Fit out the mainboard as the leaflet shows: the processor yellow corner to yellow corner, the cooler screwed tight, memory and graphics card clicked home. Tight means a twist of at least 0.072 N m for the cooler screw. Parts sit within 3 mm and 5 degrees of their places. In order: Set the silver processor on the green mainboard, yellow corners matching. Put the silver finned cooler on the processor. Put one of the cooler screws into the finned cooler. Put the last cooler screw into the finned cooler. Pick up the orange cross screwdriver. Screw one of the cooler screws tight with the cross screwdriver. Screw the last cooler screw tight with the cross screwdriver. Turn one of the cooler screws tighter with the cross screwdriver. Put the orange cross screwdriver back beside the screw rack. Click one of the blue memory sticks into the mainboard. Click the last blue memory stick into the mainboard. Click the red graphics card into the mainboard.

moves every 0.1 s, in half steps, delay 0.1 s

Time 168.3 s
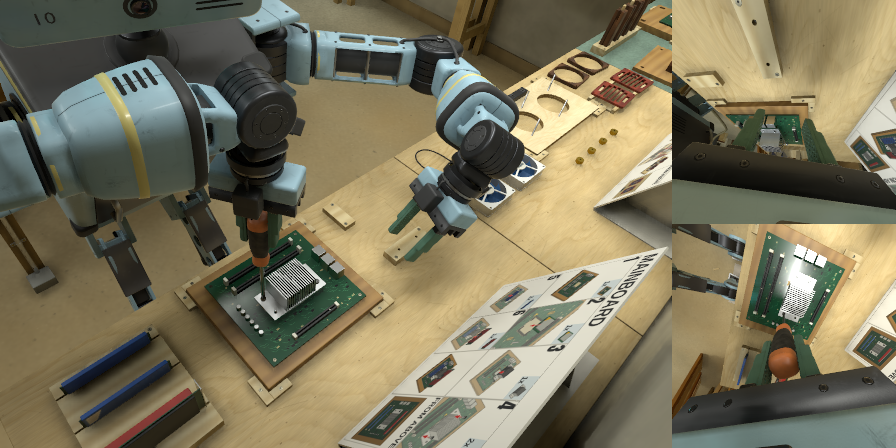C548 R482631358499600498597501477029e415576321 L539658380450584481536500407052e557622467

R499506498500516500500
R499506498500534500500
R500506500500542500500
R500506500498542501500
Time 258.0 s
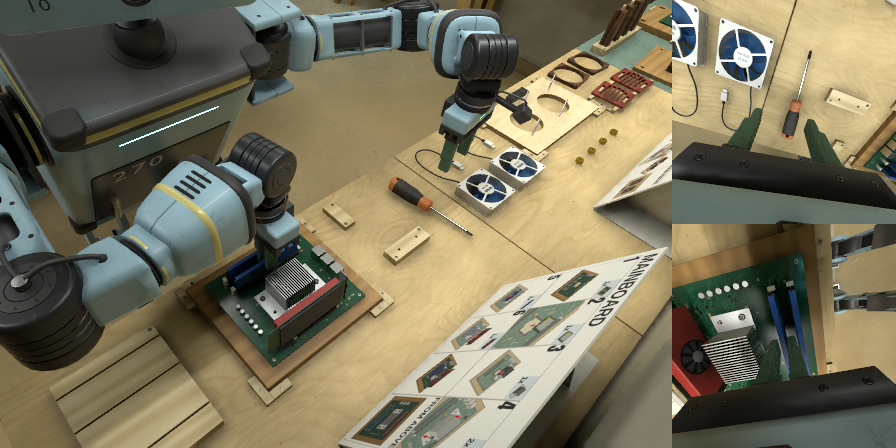C548 R482665374500600500432500574012e431614316 L566649427500600501435500424059e550618499

R499478498
R499474498
R500466500
R498460501
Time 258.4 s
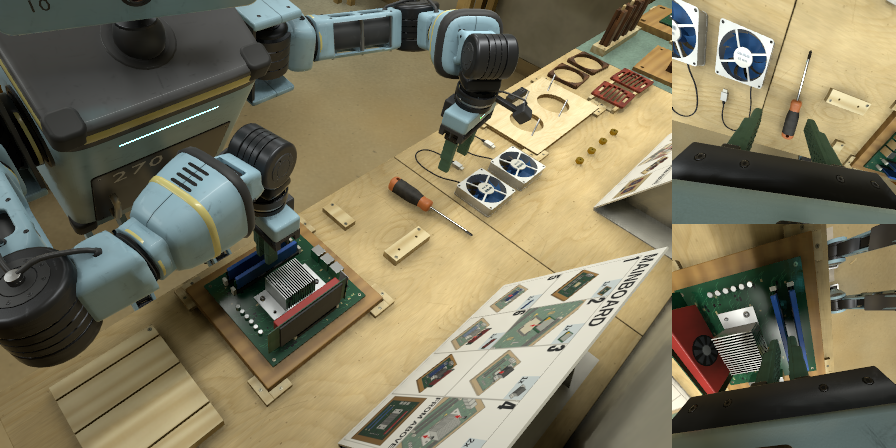C548 R482661374500600500432500574012e431612316 L566649427500600501435500424059e550618499

R493456500
R482456495500500500540
R467458486500500500540
R451462480500500500540
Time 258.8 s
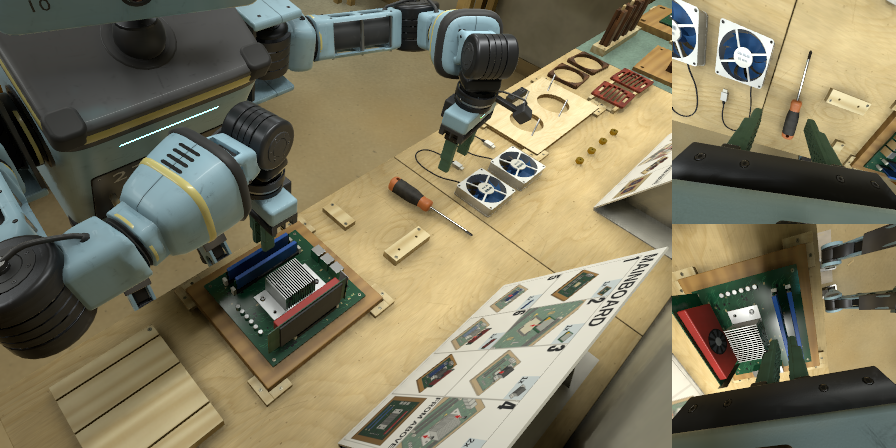C548 R480652373501600500432500574016e430607316 L566649427500600501435500424059e550618499

R441464477500500500530
R438466476
R437468474
R439470473e443480475
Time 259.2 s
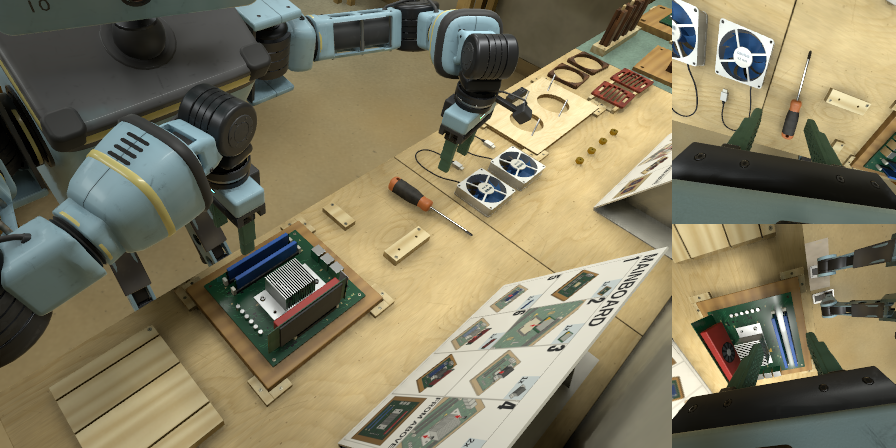C548 R469644369501600500432501574060e420603310 L566649427500600501435500424059e550618499

R446472476e440462482
R455474482e449460488
R470482491 Le500498500
R486492497e487490499
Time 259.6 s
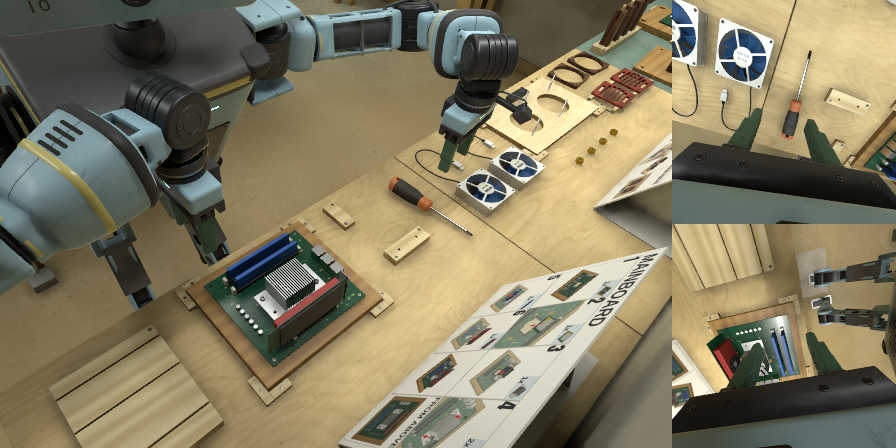C548 R457638364501600500432501574060e408597306 L566649427500600501435500424059e550617499

R496500501
hold
R498502501
hold
